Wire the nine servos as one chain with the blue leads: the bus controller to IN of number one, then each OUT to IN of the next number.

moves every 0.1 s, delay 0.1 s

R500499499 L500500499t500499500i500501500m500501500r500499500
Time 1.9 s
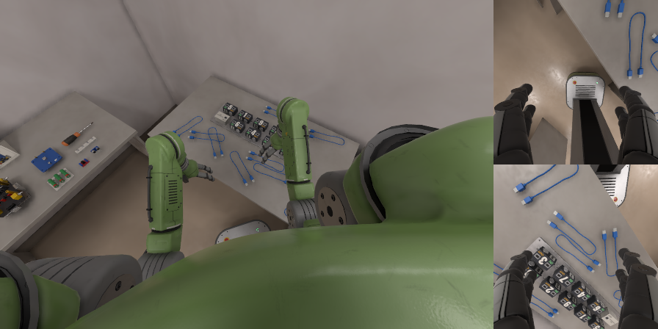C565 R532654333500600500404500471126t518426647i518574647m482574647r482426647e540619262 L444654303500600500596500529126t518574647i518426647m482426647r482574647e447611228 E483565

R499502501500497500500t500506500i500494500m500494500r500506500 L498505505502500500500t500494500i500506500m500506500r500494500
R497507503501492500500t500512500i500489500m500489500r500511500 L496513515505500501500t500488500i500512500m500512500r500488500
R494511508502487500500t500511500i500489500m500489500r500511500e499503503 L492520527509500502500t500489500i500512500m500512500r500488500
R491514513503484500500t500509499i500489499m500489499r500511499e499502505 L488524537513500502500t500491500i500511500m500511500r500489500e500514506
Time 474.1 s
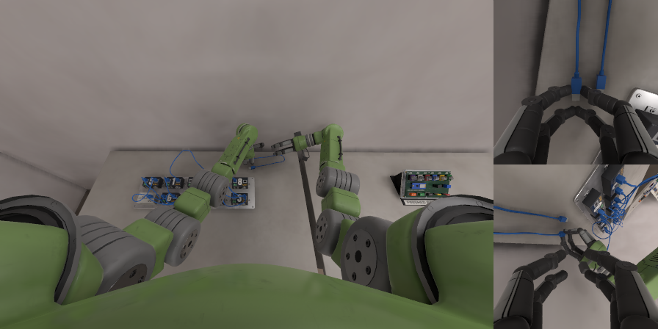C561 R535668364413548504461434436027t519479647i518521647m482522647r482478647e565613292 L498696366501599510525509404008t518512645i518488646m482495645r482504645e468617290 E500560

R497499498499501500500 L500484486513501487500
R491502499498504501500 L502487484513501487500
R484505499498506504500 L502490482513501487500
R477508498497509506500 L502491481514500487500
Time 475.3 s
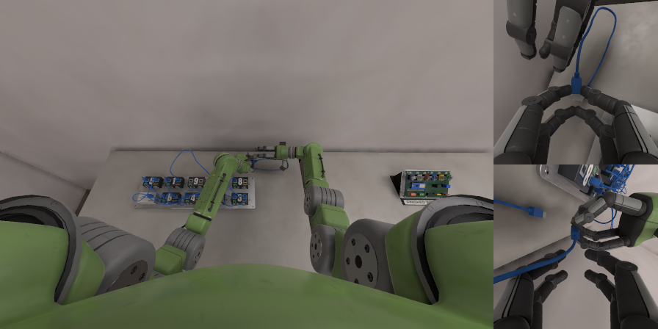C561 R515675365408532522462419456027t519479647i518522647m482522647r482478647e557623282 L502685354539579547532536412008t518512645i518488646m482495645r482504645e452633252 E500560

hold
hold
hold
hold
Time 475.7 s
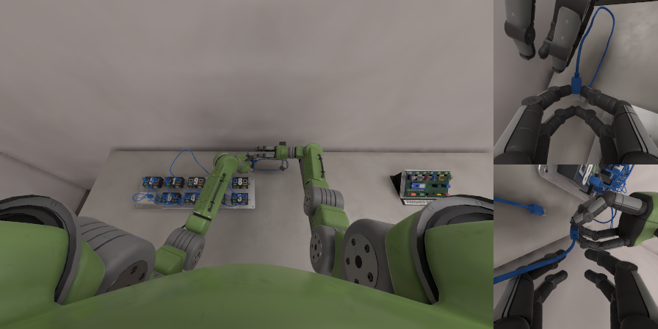C561 R515675365408531522462419456027t519479647i518522647m482522647r482478647e556623282 L502685354539579547532536412008t518512645i518488646m482495645r482504645e452633252 E500560

hold
hold
hold
hold
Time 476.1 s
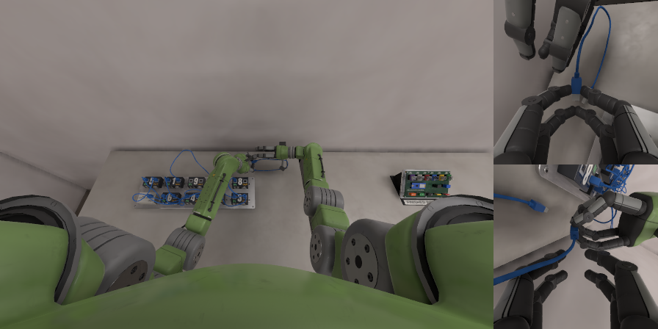C561 R515675365408531522462419456027t519479647i518522647m482522647r482478647e556623282 L502685354539579547532536412008t518512645i518488646m482495645r482504645e452633252 E500560

hold
hold
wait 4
R496504495500501501500
R492508490
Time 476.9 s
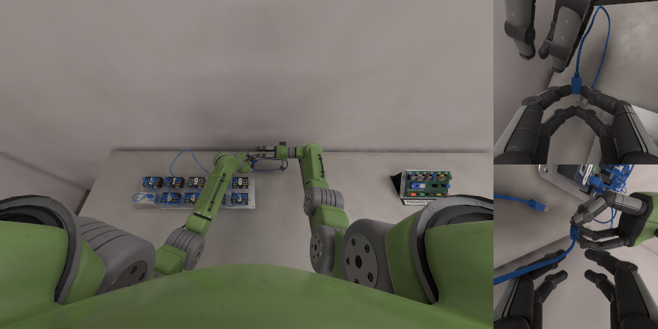C561 R515675365408531522462419456027t519479647i518522647m482522647r482478647e556623282 L502685354539579547532536412008t518512645i518488646m482495645r482504645e452633252 E500560

R490509488
R491507489501500500500
R493507491
R495505494
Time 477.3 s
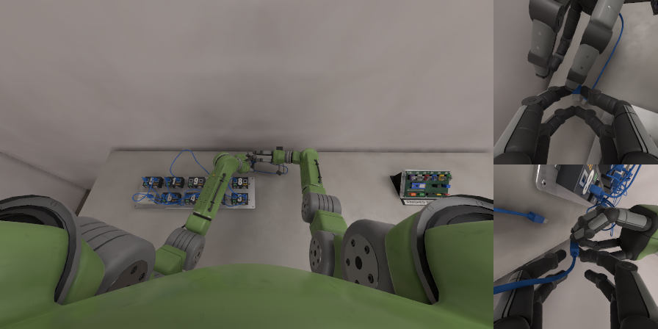C561 R511679360408530523462419456027t519479647i518522647m482522647r482478647e555626278 L502685354539579547532536412008t518512645i518488646m482495645r482504645e452633252 E500560

R497502496
hold
Lt501471482i499540473
Rt500503500i500497500m500497500r500503500
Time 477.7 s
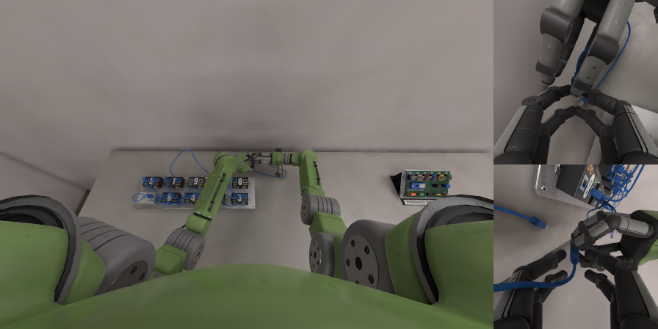C561 R510680359408530523462419456027t519479647i518522647m482522647r482478647e554627277 L502685354539580547532536412008t518512645i518488646m482495645r482504645e452633252 E500560

Rt500505500i500495500m500495500r500505500
Rt500505500i500495500r500505500
Rt500505500i500495500m500495500r500505500
Rt500505500i500495500m500495500r500505500
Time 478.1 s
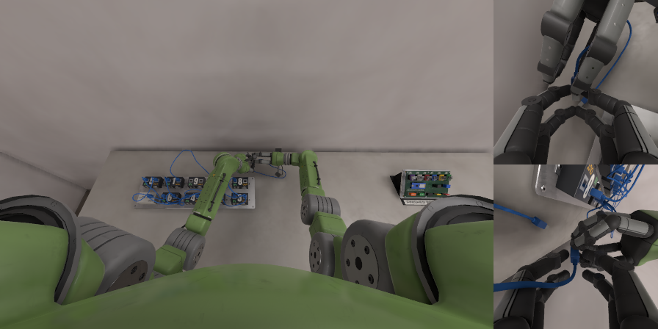C561 R510680359408530523462419456017t519484647i518517647m482517647r482483647e554627277 L502685354539579547532536412008t519512645i518488646m482495645r482504645e452633252 E500560

Rt500505500i500495500m500495500r500505500
Rt500501500i500495500m500495500r500505500
Ri500495500m500495500r500505500
Ri500500499m500495500r500505500
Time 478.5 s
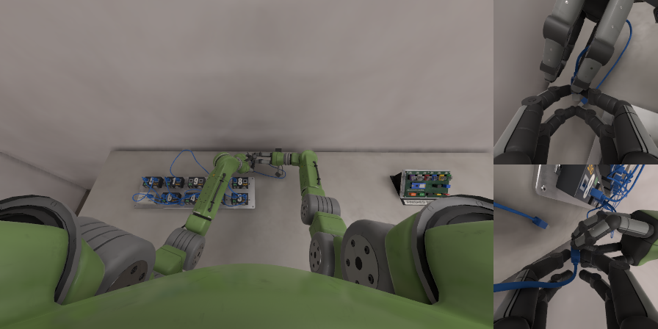C561 R510680359408530523462419456010t519486647i518513647m482512647r482488647e554627277 L502685354539579547532536412008t519512645i518488646m482495645r482504645e452633252 E500560

Ri500500499m500495500r500505500
Rm500495500r500505500
Rm500495500r500505500
Rm500494499r500506499
Rm500493499r500507499
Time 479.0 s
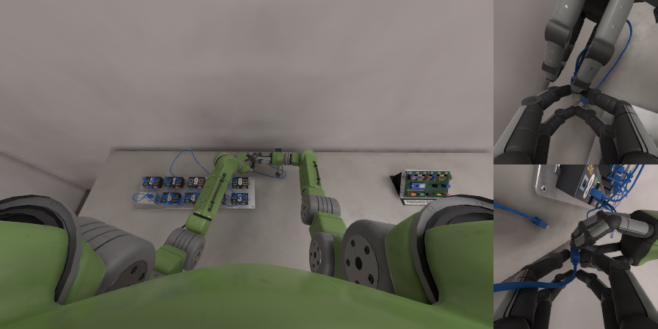C561 R510680359408530523462419456011t519486647i518513647m482507648r482493648e554627277 L502685354539579547532536412008t519512645i518488646m482495645r482504645e452633252 E500560

Rt500513494i500483493m500482490r500519490
Rt500525487i500467481m500466477r500534477
Rt500533480i500458470m500457464r500543464
Rt500531481
Rm500458466
Ri500459471r500542466
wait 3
R500499499
hold
R501499499
hold
L499500499
R500499499
Lt500484493i500523489m500521488r500479488
Lt499500500i500501500m500501500r500499500
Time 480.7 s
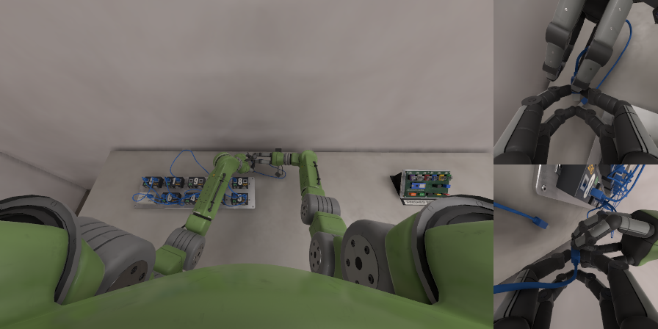C561 R510680359408530523462419456006t519489646i518511646m482505647r482496647e554627277 L502685354539579547532536412008t519512645i518488646m482495645r482504645e452633252 E500560

Lt500501500i500499500m500499500r500501500
Lt500501500i500499500m500499500r500501500
Lt500501499i500499499m500499499r500501499
Lt500502499i500498499m500498499r500502499
Lt500504500i500497500m500497500r500503500
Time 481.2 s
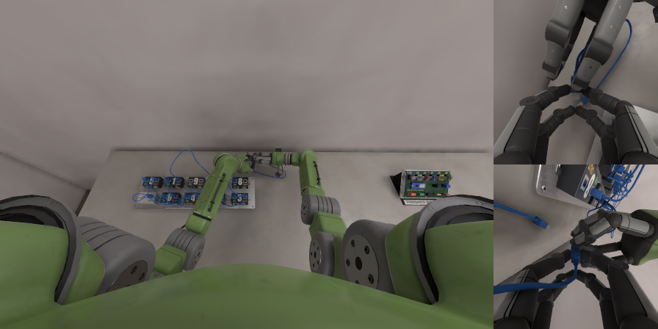C561 R510680359408530523462419456006t519489646i518511646m482505647r482496647e554627277 L502685354539579547532536412014t519515646i518485646m482492646r482507646e452633252 E500560

Lt500503500i500497500
Lt500501501m500494501r500506501
Lm500493501r500508501
L497494496t500503501i500496501m500490501r500511501
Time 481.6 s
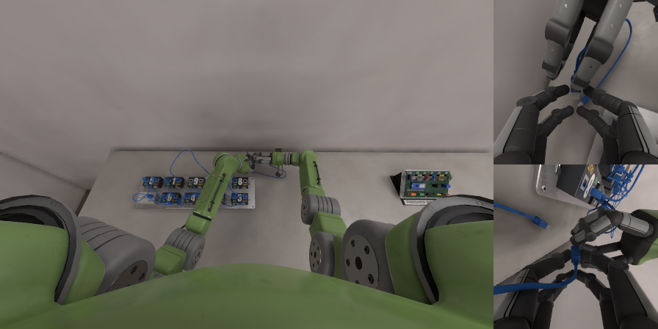C561 R510680359408530523462419456006t519489646i518511646m482505647r482496647e554627277 L502685354539580547532536412020t519518645i518482646m482489646r482510646e452633252 E500560

L493485491
R499498497502499498500 L486477489m500495500
R497497495504498495500 L478473492
R494496492507496491500 L472477505t500501500
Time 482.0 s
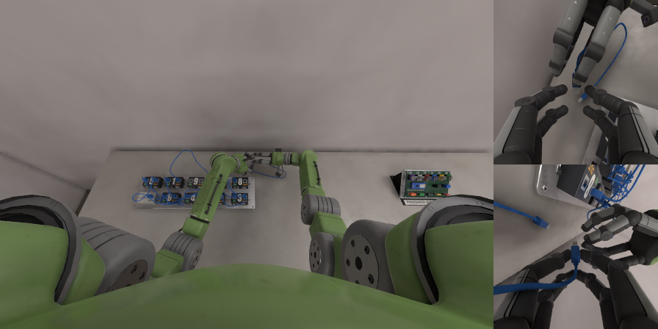C561 R510680359408531523462419456006t519489646i518511646m482505647r482496647e554627276 L499681352539579547532536412025t519520646i518479647m482480646r482520647e450632248 E500560

R492495489510494487500 L466487523m500499500
R491495488511492485500 L464495535
R490495488511491485500 L465498538
R489495487512489484500 L472499531
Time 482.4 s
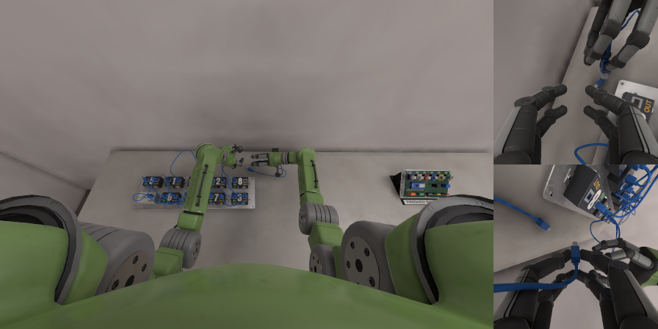C561 R507678355413544520453434441006t519489646i518511646m482505647r482496647e551627270 L485673360539579547532536412027t519522646i518479647m482479646r482521647e450631255 E500560

R488494484513486482500 L481499519
R487493482513484481500 L490498509
R487494481512483481500 L496498502
R487495482511483482500
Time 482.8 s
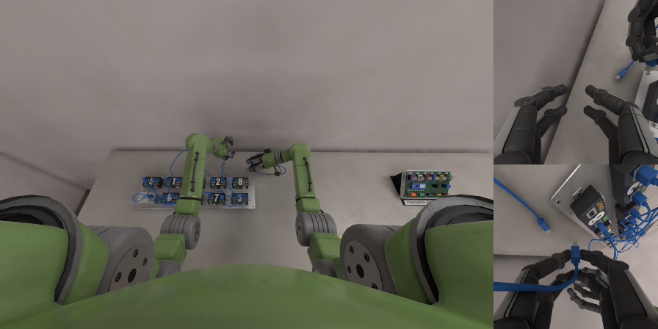C561 R503677349422561515451456424006t519489646i518511646m482505647r482496647e548627262 L476673369539579546532535412027t519522646i518479647m482479646r482521647e449629263 E500560

R487496483510482483500
R488498483509480483500
R488499483508479483500
R488500483507478483500
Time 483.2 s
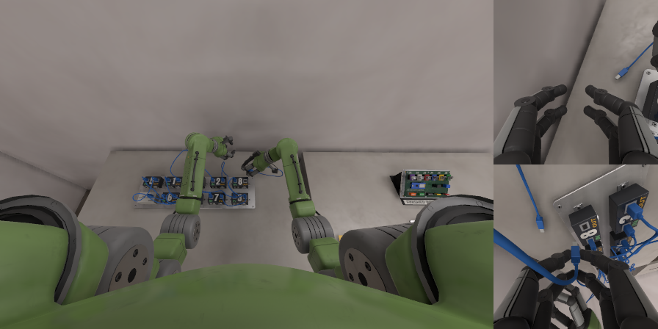C561 R498676341441580507468485406006t519489646i518511646m482505647r482496647e544626260 L476673370539579547532536412027t519522646i518479647m482479646r482521647e449629264 E500560

R489503482505478484500
R491507485503482488500
R495513491502491494500
R498513496501497498500
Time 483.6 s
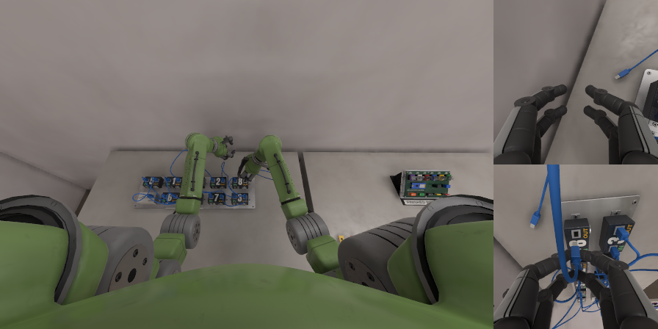C561 R493678334459591499496497400006t519489646i518511646m482505647r482496647e541625261 L476673370539579547532536412027t519522646i518479647m482479646r482521647e449629263 E500560

R500508498
R501503499
R501502499
R500501499
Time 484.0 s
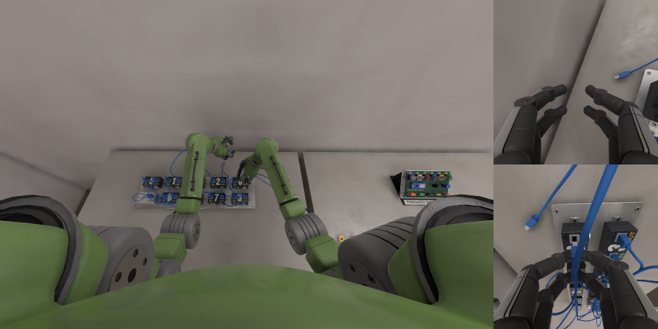C561 R493682333461592498499498400006t519489646i518511646m482505647r482496647e541626261 L476673370539579547532536412027t519522646i518479647m482479646r482521647e449629263 E500560

hold
hold
hold
hold
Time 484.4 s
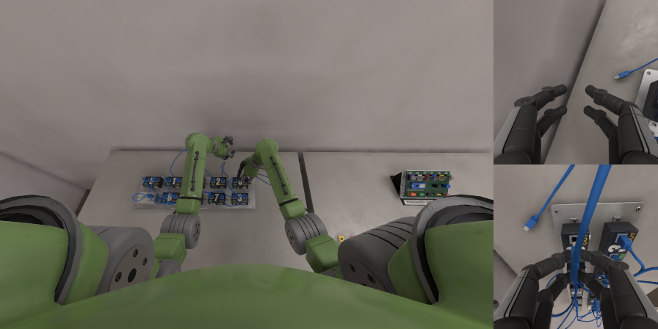C561 R493682333461592498499498400006t519489646i518511646m482505647r482496647e541626261 L476673370539579547532536412027t519522646i518479647m482479646r482521647e449629263 E500560

hold
L501500499
hold
L501499499
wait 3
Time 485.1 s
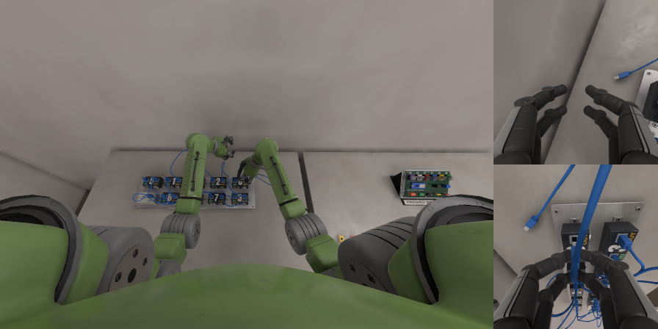C561 R493682333461592498499498400006t519489646i518511646m482505647r482496647e541626261 L476673370539579547532536412027t519522646i518479647m482479646r482521647e449629263 E500560

hold
R501503499499499501500
R502507499499498503500
R502506500
R501504500
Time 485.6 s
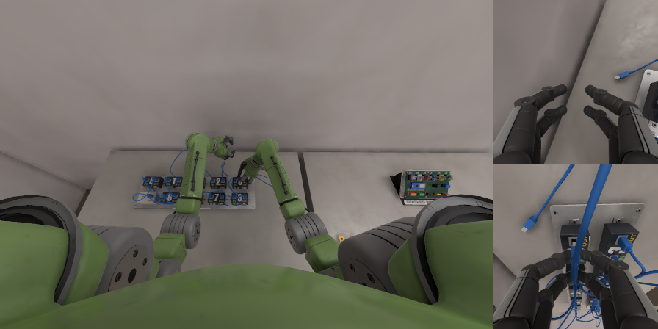C561 R493684333459591497500496400006t519489646i518511646m482505647r482496647e541627261 L476673370539579547532536412027t519522646i518479647m482479646r482521647e449629263 E500560

R499504499
R498504498
R499504499
R501506499
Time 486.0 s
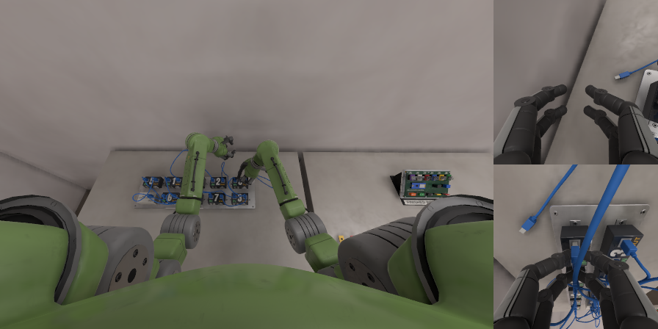C561 R493686334459591497501497400006t519489646i518511646m482505647r482496647e541627261 L476673370539579547532536412027t519522646i518479647m482479646r482521647e449629263 E500560

R501508498
R500510498
R500511498
R500512498
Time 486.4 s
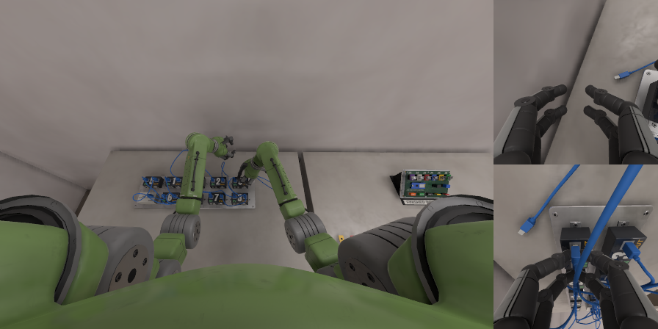C561 R493688334459591497501497400006t519489645i518511646m482505647r482496647e541628262 L476673370539579547532536412027t519522646i518479647m482479646r482521647e449629264 E500560

R499511498
R500510497
R500510497
hold
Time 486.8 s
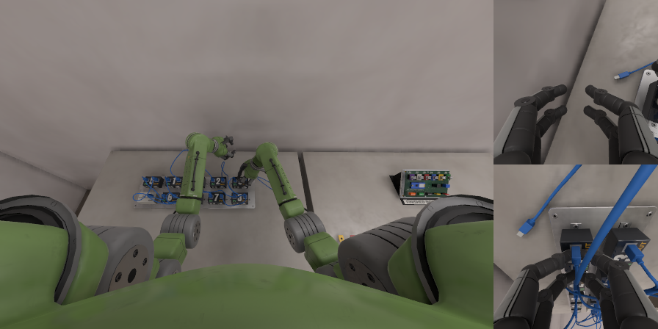C561 R493689335459591497501497400005t518490645i518512645m482505647r482496647e540628263 L476673370539579547532536412027t519522646i518479647m482479646r482521647e449629265 E500560

R500506497
R501503497
R501501498
R501499498
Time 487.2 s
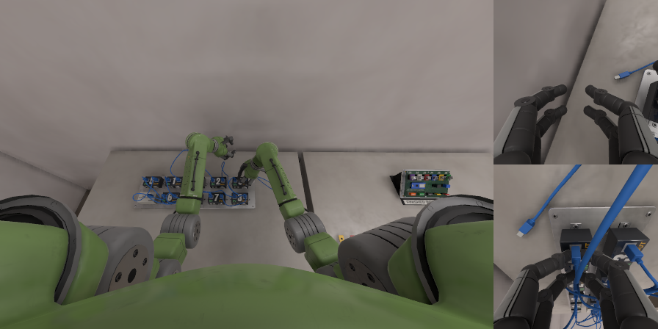C561 R493689334459591497501497400006t518490645i518512646m482505647r482496647e541628262 L476673370539579547532536412027t519522646i518479647m482479646r482521647e449629264 E500560

R501498498
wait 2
Rt500516493i500477489m500476486r500524486
Rt500501500i500499500m500499500r500501500
Rt500499500i500501500m500501500r500499500
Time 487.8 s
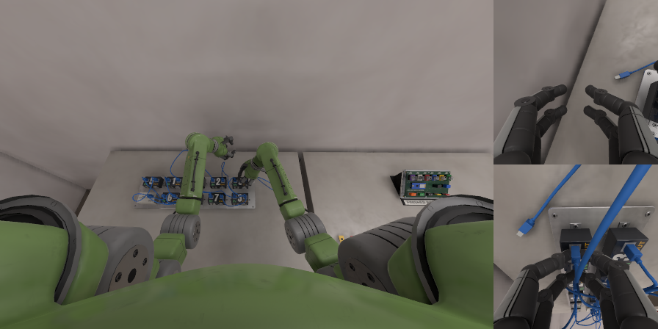C561 R493689333459591497501497400006t519489646i518511646m482505647r482495647e541628261 L476673370539579547532536412027t519522646i518479647m482479646r482521647e449629263 E500560

Rt500499500i500501500m500501500r500499500
R500500499t500499499i500501499m500501499r500499499
Rt500498499i500502499m500502499r500498499
Rt500491499i500509499m500511499r500489499
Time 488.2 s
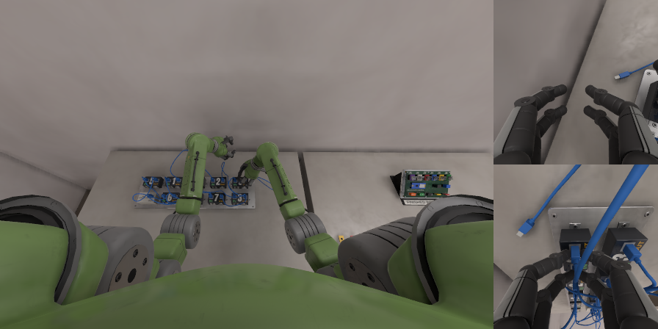C561 R493689333459591497501497400012t519486646i518514646m482508647r482493647e541628261 L476673370539579547532536412027t519522646i518479647m482479646r482521647e449629263 E500560

Rt500489501i500509501m500513500r500486500
Rt500493501i500506501
Rt500499501i500501501r500494500
R503495501t500496500i500504500m500508500r500493500
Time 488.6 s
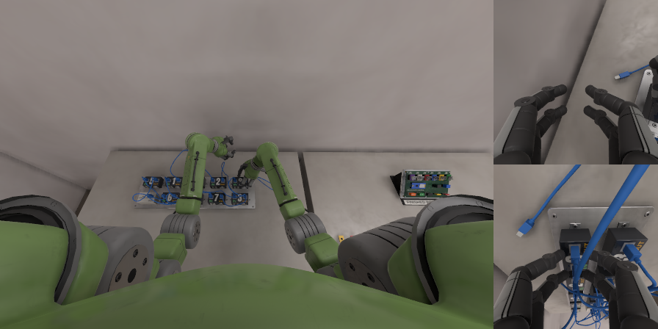C561 R493689333459591497501497400029t519476646i518522646m482519647r482480647e541628261 L476673370539579547532536412027t519522646i518479647m482479646r482521647e449629263 E500560

R507488503t500491500i500510500m500512500r500489500
R510480505t500485500i500515500m500516500r500484500
R512473505t500483500i500518500m500518500r500482500
R512468504t500483500i500518500m500518500r500482500
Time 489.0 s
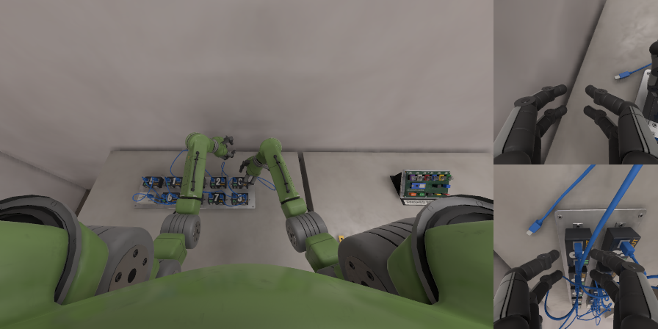C561 R496682335459591497501497400051t519465647i518532647m482533647r482468647e541626262 L476673370539579547532536412027t519522646i518479647m482479646r482521647e449629263 E500560

R509466501t500490500i500513500
R507465500t500495500
R508465500r500497499
R507469500
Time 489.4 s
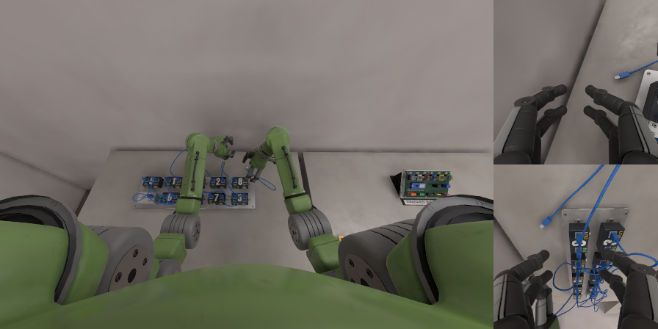C561 R500668336459591497500497400078t519452647i518547647m482547647r482453647e542622263 L476673370539579547532536412027t519522646i518479647m482479646r482521647e449629263 E500560

R505476499
R503484500
hold
hold
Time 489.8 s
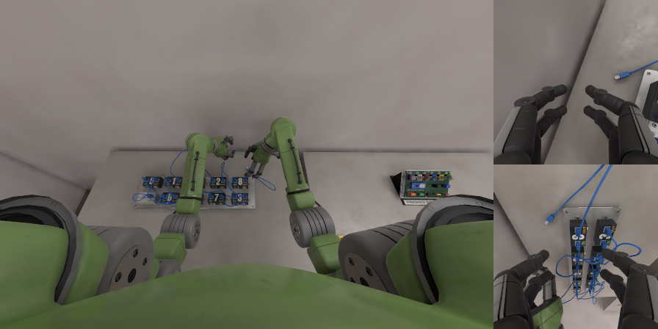C561 R502659337459591497500497400079t519452647i518548647m482548647r482452646e542618264 L476673370539579547532536412027t519522646i518479647m482479646r482521647e449629263 E500560

hold
hold
R499502504499503498500t500503500i500497500m500498499r500503500 L500496498497498498500
R497506511497508496500t500509500i500492500m500493499r500509500 L499491496493494496500
R494511521495514492500t500512500i500488500m500489500r500513500 L496486493488490494500
